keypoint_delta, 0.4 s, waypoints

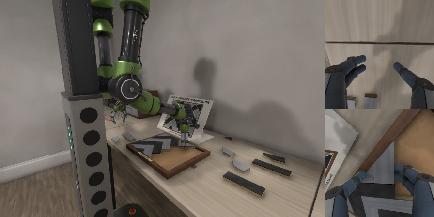R 124 397 859, 1 98 18, -9 18 -98, 60, tips 0 -39 145, 12 38 147, -12 38 146. L -367 374 1229, -2 100 -2, 82 3 57, 59, tips 0 39 146, 12 -38 146, -12 -38 146. Base. Camera 1235, 0 21 98, 100 1 0

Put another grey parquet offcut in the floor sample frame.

R499493501500504491500499499t500500500i500499500m500500500 L501500500504500502496500498t500500500 B500500501
